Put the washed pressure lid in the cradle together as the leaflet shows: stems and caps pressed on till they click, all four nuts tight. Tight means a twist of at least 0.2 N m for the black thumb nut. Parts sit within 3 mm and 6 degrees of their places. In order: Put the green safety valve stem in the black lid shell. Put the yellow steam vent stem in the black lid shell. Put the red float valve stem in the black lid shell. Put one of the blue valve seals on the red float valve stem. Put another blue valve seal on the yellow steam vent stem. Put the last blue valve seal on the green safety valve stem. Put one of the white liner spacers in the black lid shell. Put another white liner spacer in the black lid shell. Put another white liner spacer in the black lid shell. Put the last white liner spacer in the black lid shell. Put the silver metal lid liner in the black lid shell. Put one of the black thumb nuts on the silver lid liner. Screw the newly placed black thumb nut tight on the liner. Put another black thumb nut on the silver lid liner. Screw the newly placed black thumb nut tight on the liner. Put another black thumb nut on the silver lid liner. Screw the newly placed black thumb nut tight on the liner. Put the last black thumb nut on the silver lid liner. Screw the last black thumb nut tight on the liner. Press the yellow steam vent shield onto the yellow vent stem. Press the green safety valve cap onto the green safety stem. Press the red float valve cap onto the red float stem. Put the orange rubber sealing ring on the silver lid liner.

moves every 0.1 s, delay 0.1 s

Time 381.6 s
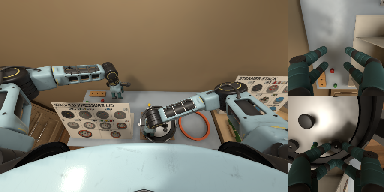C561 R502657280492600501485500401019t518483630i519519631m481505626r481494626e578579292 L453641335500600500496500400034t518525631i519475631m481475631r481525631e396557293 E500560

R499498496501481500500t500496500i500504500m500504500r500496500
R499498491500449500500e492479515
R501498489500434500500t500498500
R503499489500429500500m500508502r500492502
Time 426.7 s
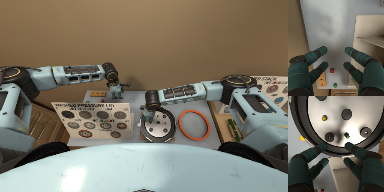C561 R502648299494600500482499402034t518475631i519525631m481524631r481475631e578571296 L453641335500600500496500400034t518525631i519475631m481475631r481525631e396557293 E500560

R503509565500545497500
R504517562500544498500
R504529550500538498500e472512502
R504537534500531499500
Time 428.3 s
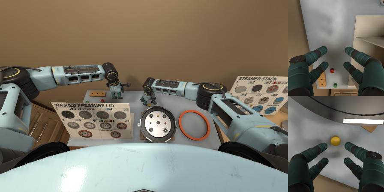C561 R504669334500600500413500451034t518475631i519525631m481525631r481475631e562581295 L453641335500600500496500400034t518525631i519475631m481475631r481525631e396557292 E500560

R501517499t500505500i500494500m500495500r500505500
R501509499501501500500t500510500m500490500r500510500
R501504498501502500500t500505500i500494499m500496500r500504500
Rt500505500i500494500m500496500r500504500
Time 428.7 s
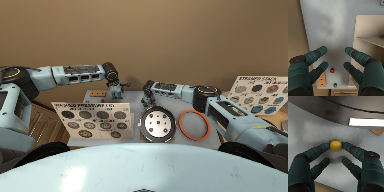C561 R504676334501600500413501451023t518482631i519521631m481519631r481481631e558584294 L453641335500600500496500400034t518525631i519475631m481475631r481525631e396557292 E500560

Rt500502499i500496499m500498499r500502499
Rt500506498i500490497m500491497r500509497
Rt500510496i500484494m500486495r500514495
R501498499t500510496i500483493m500487495r500513495
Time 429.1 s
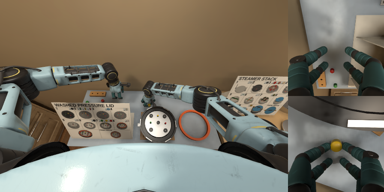C561 R504676334501600501413501452020t518483631i519519631m481513629r481487629e559585294 L453641335500600500496500400034t518525631i519475631m481475631r481525631e396557292 E500560

R501496499t500511496m500491496r500509496
R501492499t500509497i500486495m500497499r500503499
R501487499
R501481500
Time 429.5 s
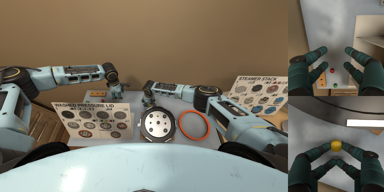C561 R504674334501600501413501451018t518484630i519518631m481507627r481493627e559584294 L453641335500600500496500400034t518525631i519475631m481475631r481525631e396557292 E500560

R501476500
R501471499e510486507
R502467496500501500500t500510497i500484494m500496498r500504498e514484507
R506463486499502500500i500483494m500495498r500505498e523483505
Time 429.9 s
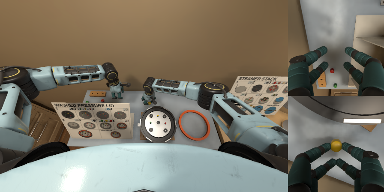C561 R504666334500600501412501452018t518484630i519518631m481507627r481493627e563581295 L453641335500600500496500400034t518525631i519475631m481475631r481525631e396557292 E500560

R513462474499504500500e533484501
R521468461499504500500e540487495
R525477451499505500500e542490490
R526487447499504500500
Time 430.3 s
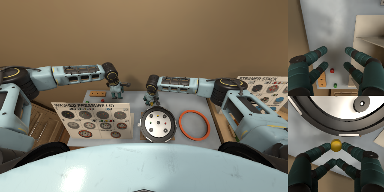C561 R509654325500600501411501455018t518484631i519518631m481506627r481494627e574575296 L453641335500600500496500400034t518525631i519475631m481475631r481525631e396557292 E500560

R524493448499504500500
R520500459
R515505471
R509505484
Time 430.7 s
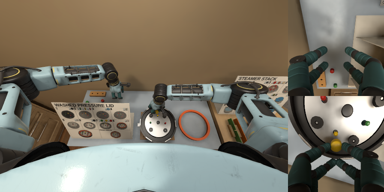C561 R516652310500600501409500459018t518484631i519518631m481506627r481494627e586574291 L453641335500600500496500400034t518525631i519475631m481475631r481525631e396557293 E500560

hold
R501501497
hold
hold
R500500498t500513495i500481492m500493497r500507497
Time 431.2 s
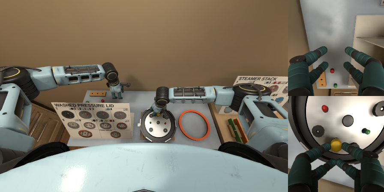C561 R518653307500600501409500459018t518484631i519518631m481506627r481494627e589574289 L453641335500600500496500400034t518525631i519475631m481475631r481525631e396557292 E500560

R500502498t500516493i500475489m500488494r500512494
R500503498t500517493i500475488m500487493r500513493
R500505498i500473488m500487493r500513493
R500506499
R500506499
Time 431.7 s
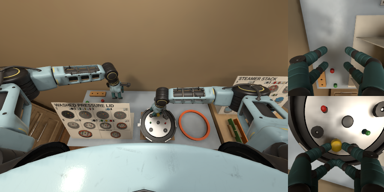C561 R518654307500600500409500459017t518484630i519518631m481505627r481494627e588575289 L453641335500600500496500400034t518525631i519475631m481475631r481525631e396557293 E500560

R500506499
R500507499
R501507499
R501507499
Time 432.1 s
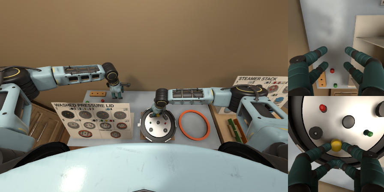C561 R518656307500600500409500459017t518484630i519518631m481505627r481494627e588576289 L453641335500600500496500400034t518525631i519475631m481475631r481525631e396557293 E500560

R501508499
R500508499
hold
R500507499
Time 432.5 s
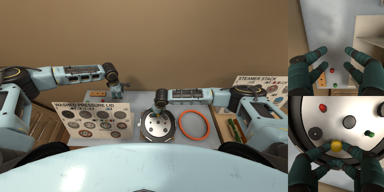C561 R518657307500600500409500459017t518484630i519518631m481505627r481494627e587576289 L453641335500600500496500400034t518525631i519475631m481475631r481525631e396557293 E500560

hold
hold
hold
R500502498t500513495i500480491m500490495r500510495 L492501500
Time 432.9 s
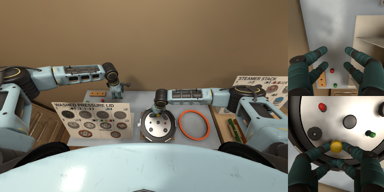C561 R518658307500600500409500459017t518484630i519517631m481505627r481494627e587577289 L453641335500600500496500400034t518525631i519475631m481475631r481525631e396557293 E500560

R500500498t500504499i500493498m500497499r500503499 L482504501500501500500
R500498499t500499500i500501500m500501500r500499500 L467508502500509500500
R499495499t500497500i500503500m500503500r500497500 L455511504500518500500
R500490499t500495500i500505500m500505500r500495500 L445513505500530500500
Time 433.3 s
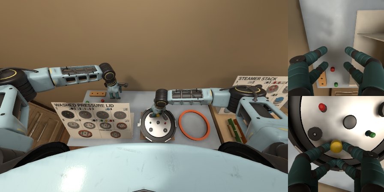C561 R518658307500600500409500459020t518483630i519519631m481507627r481493627e587577289 L448642336500600500493500400034t518525631i519475631m481475631r481525631e393558290 E500560

R500485499t500493500i500506500m500511502r500489502 L439513507500538500500
R501479499i500503500m500512503r500488503 L439513507500544500500e484498484
R503476499t500498501m500511503r500489503 L442513507501547500500e487498486
R513476500 L445512506501548501500e491500490
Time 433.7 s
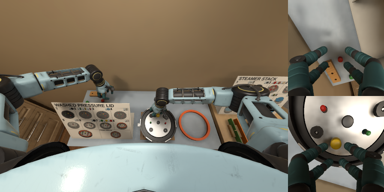C561 R518653307500600501409500459032t518476630i519524631m481516629r481484629e589575289 L428647338501600499454500411034t518525631i519475631m481475631r481525631e386558284 E500560

R526480501m500504501r500496501 L447512505501548501500e492501490
R542484501 L447512504500548501500
R553488501 L447512503500548501500
R559489502m500501500r500499500 L445513502500547501500
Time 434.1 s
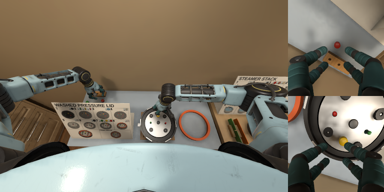C561 R525646307500600501409500459032t518476631i519524631m481522631r481478631e596570286 L409652341500600500413500451034t518525631i519475631m481475631r481525631e383558280 E500560

R561489502 L444514501501546500500
R563490502 L446516501501540500500
R564490502 L451517502501532501500
R565491502 L463519501501520501500
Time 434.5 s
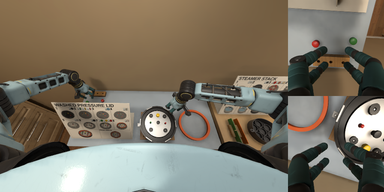C561 R546642308500600501409500459032t518476631i519524631m481523631r481477631e610563273 L389657342501600500400501503034t518525631i519475631m481475631r481525631e382561278 E500560

R565491502 L477519501
R562494502 L489514500
R557497502
R543504501
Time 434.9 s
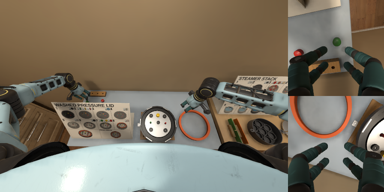C561 R568639309500600501409500459032t518476631i519524631m481523631r481477631e619556258 L379663343501600500402501521034t518525631i519475631m481475631r481525631e385566279 E500560

R528509500
R514508500
hold
hold
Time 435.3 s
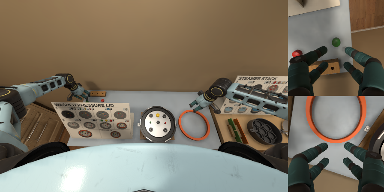C561 R579641310500600500409500459032t518476631i519524631m481523631r481477631e620554252 L379664343500600500402500521034t518525631i519475631m481475631r481525631e384566279 E500560

hold
hold
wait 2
L501499498
hold
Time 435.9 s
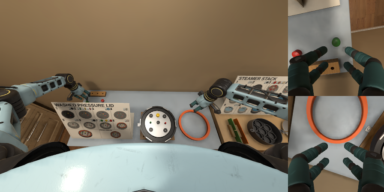C561 R580641310500600500409500459032t518476631i519524631m481523631r481477631e620554252 L379664343500600500402500521034t518525631i519475631m481475631r481525631e385566279 E500560

hold
hold
L500507499
L500516499500501500500
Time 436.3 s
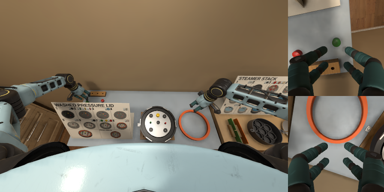C561 R580641310500600500409500459032t518476631i519524631m481523631r481477631e620554252 L379664343500600500402500520034t518525631i519475631m481475631r481525631e384566279 E500560

L500524498
L500526498500502500500
L501523498
L501517499t500494500i500505500m500505500r500494500
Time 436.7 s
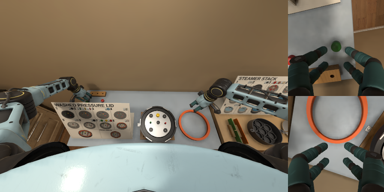C561 R580641310500600500409500459032t518476631i519524631m481523631r481477631e620554252 L379672342501600500402501522034t518525631i519475631m481475631r481525631e388571281 E500560

L500510499500499501500t500490500m500510500r500490500
L500504500500498501500t500495500i500505500m500504500r500495500
Lt500495500i500505500m500504500r500495500
Li500505500m500503500
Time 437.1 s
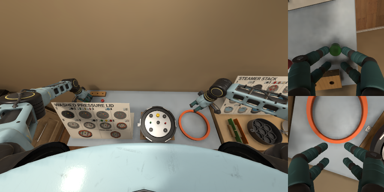C561 R580641310500600500409500459032t518476631i519524631m481523631r481477631e620554252 L379676342500600500402500521022t518518631i519480631m481482631r481518631e392575283 E500560

Lt500496499i500506498m500505499r500495499
Lt500493497i500512495m500510496r500490496
L500498499t500490496i500517493m500514494r500486494
L500496498t500490496i500516494
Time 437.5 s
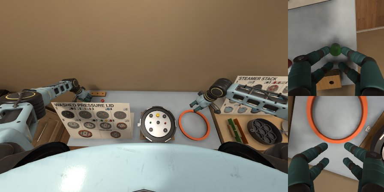C561 R580641310500600500409500459032t518476631i519524631m481523631r481477631e620554252 L379676343500600500402500521019t518516631i519481631m481489629r481510629e392575283 E500560

L500492498t500489496i500517494m500508497r500492497e496492500
L500487498e493488499
L500481498r500495498
L502477499
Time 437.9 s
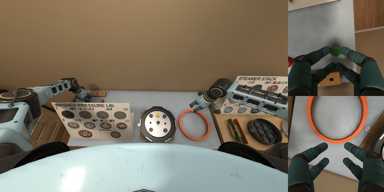C561 R580642310500600500409500459032t518476631i519524631m481523631r481477631e620554252 L379673343500600500402500521018t518516631i519482631m481494627r481506627e391573282 E500560

L511475499
L523477498500499500500
L540481497500497500500
L555485496500494499500
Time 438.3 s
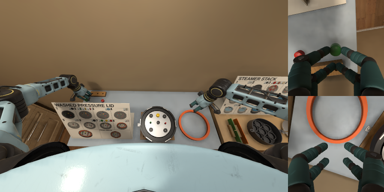C561 R580642310500600500409500459032t518476631i519524631m481523631r481477631e621554252 L382666342499600500402499520018t518516631i519482631m481494627r481506627e386566280 E500560

L566488496500490499500e502489507
L570491495500487499500e507492512
L571493495500484499500e512495516
L571493494499483499500
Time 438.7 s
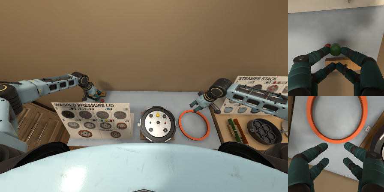C561 R580641310500600500409500459032t518476631i519524631m481523631r481477631e620554252 L406661341499600500400499508018t518516631i519482631m481494627r481506627e385562281 E500560

L571493494499482499500
L572492494500481500500
L572492495500480500500
L571493494500479500500e530503523
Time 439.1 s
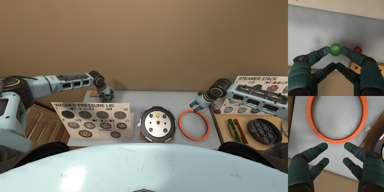C561 R580641310500600500409500459032t518476631i519524631m481523631r481477631e620554252 L431659339499600500401499486018t518516631i519482631m481494627r481506627e391562287 E500560

L570492494500479499500e533504523
L569492494500478499500e536504522
L568492494500478499500
L568493494500479499500
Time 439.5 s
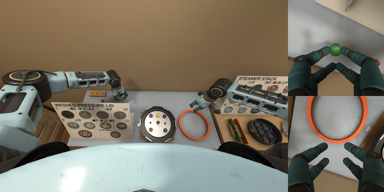C561 R580641310500600500409500459032t518476631i519524631m481523631r481477631e620554252 L455656338499600500408499461018t518516631i519482631m481494627r481506627e402563295 E500560

L569494495500479499500
L571494493500479499500
L570492488501480500500e551505512
L567490479501481500500e548503509
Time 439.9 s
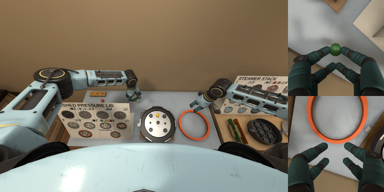C561 R580641310500600500409500459032t518476631i519524631m481523631r481477631e620554252 L480654336500600499421499439018t518516631i519482631m481494627r481506627e417567301 E500560

L558490464501482500500e536501505
L548491450500482499500e525502502
L531494437500483499500
L516497430500485499500
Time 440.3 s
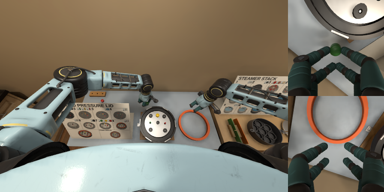C561 R580642309500600500409500459032t518476631i519524631m481523631r481477631e620554252 L499651323499600500436499423018t518516631i519482631m481494627r481506627e430567303 E500560

L505499430500489499500
L501500436500493499500
L499503450499496500500
L499505465e503506498
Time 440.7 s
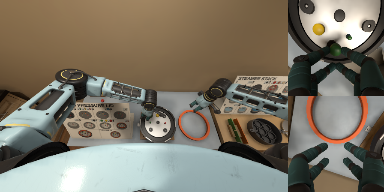C561 R580641310500600500409500459032t518476631i519524631m481523631r481477631e620554252 L502651302500600501446501416018t518516631i519482631m481494627r481506627e430570302 E500560

L499505480e503503499
hold
hold
hold
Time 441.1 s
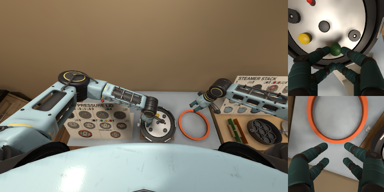C561 R580642310500600500409500459032t518476631i519524631m481523631r481477631e620554252 L502653293500600500447500415018t518516631i519482631m481494627r481506627e431571302 E500560

hold
hold
hold
L498500499
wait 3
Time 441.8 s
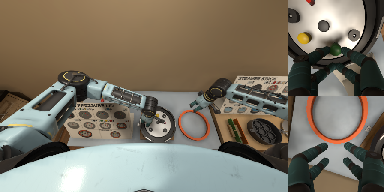C561 R580642310500600500409500459032t518476631i519524631m481523631r481477631e620554252 L502653293500600499447499415018t518516631i519482631m481494627r481506627e431571302 E500560

hold
L499500499t500485494i500524490m500512494r500488494
L499502499t500484493i500525488m500513493r500486493
L499504499t500483493i500526488m500514493r500486492
L499505499
L499506499
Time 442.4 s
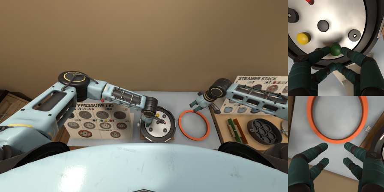C561 R580642310500600500409500459032t518476631i519524631m481523631r481477631e620554252 L502654293500600499447499415017t518516630i519482631m481494627r481505627e431572302 E500560

L499506499
L499506499
L499507500
L499506500
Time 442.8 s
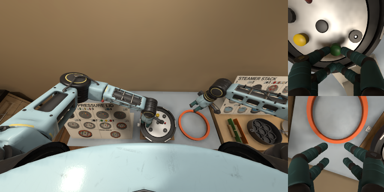C561 R580642310500600500409500459032t518476631i519524631m481523631r481477631e620554253 L502656293500600499447499415017t518516630i519482631m481494627r481505627e431573301 E500560

L499506500
L499507500
L499508500
hold
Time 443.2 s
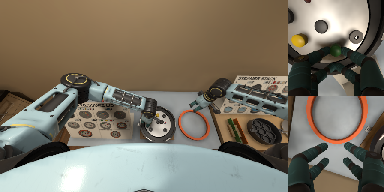C561 R580642310500600501409500459032t518476631i519524631m481523631r481477631e620554253 L502657294500600499447499415017t518516630i519482631m481494627r481505627e431574301 E500560

hold
hold
L499502500t500487495i500519492m500511494r500489494
L499500500t500495498i500507498m500504498r500496498
L498498500t500501500i500499500m500499500r500501500
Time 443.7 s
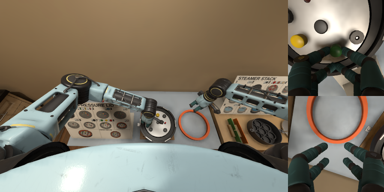C561 R580642310500600501409500459032t518476631i519524631m481523631r481477631e620554253 L502658294500600499447499415017t518516630i519483630m481494627r481505627e431574301 E500560

L498496500t500503500i500497500m500497500r500503500
L498491499t500504500i500495500m500495500r500505500
L499486499t500506500i500493500m500489502r500512502
L499479498i500496500m500488503r500513503
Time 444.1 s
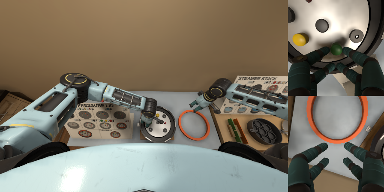C561 R580642310500600500409500459032t518476631i519524631m481523631r481477631e620554252 L502656293500600499447499415026t518521631i519479630m481490628r481510628e431573301 E500560

L498476500t500502501i500499501m500489503r500511503
L492480510e492487504
L486488523500499500500t500501500i500499500m500494501r500505501e487487503
L478497538501492501500e482490501
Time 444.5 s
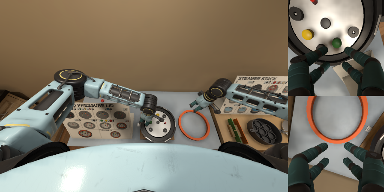C561 R580642310500600500409500459032t518476631i519524631m481523631r481477631e620554253 L501649296500600500447500415032t518524631i519476631m481478631r481522631e429570302 E500560

L471502548501484502500r500503500e481493499
L464504552502476503500
L458505551502471504500
L451506545502468505500
